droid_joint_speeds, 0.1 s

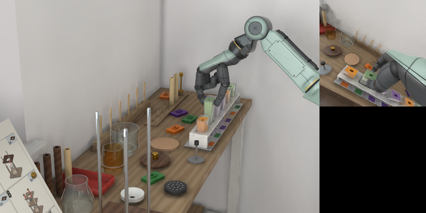R joints -38 -5 132 14 -92 -5, 357 310 120, -11 9 -99, 64 76 0, 13, tips 20 33 148, 21 75 150, 8 54 76, -13 51 67. Torso joints 653. Base. Camera -1054 955 681, 88 -30 -35, -32 -95 1

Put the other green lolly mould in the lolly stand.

[0.01, -0.04, -0.04, 0.01, 0.08, -0.03, 1.00, 0.000, 0.000, 0.000, 0.000, 0.000, 0.000, 0.000, 0.000, 0.000, 0.000, 0.000, 0.000, 0.000, 0.000, 0.000, 0.00]
